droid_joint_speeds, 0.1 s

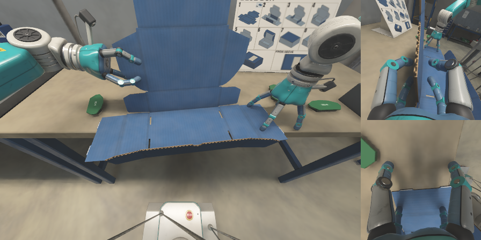R joints 61 57 -90 98 73 -61 -79, 420 -301 814, 0 -3 -100, -72 69 -2, 126, tips 0 -73 123, 73 0 123, 0 73 123, -73 0 123. L joints 24 28 -19 83 -76 66 -105, 476 120 942, 11 -96 -26, -46 -28 84, 45, tips 0 29 123, 29 0 123, 0 -29 123, -29 0 123. Torso joints 517. Base. Head 0 50. Camera 151 1 1107, 64 0 -77, 0 -100 0

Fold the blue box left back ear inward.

[0.00, 0.00, 0.00, 0.00, 0.00, 0.00, 0.00, 0.07, 0.000, 0.000, 0.000, 0.000, 0.000, 0.000, 0.000, 0.000, 0.000, 0.000, 0.000, 0.000, -0.03, 0.13, 0.08, -0.02, 0.09, 0.11, -0.07, 0.60, 0.000, 0.045, 0.005, 0.045, 0.000, 0.000, 0.000, -0.043, 0.006, -0.040, 0.000, 0.000, 0.000, 0.000, 0.000, 0.00, 0.00, 0.00]
